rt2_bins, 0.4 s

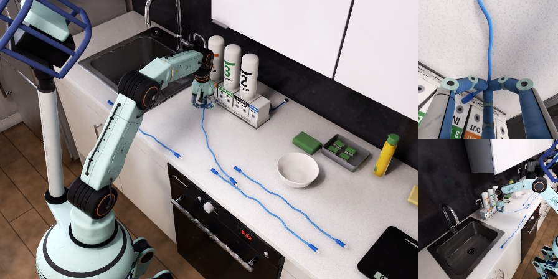R 543 195 964, 6 1 -100, -33 94 -1, 2, tips 0 -10 134, 7 5 134, -8 4 133. Base. Camera -201 -886 2080, 41 58 -71, 81 -58 0

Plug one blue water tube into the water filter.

0 135 128 129 127 127 148 255 128 128 128 128 128 128 128 128 128 128 128 128
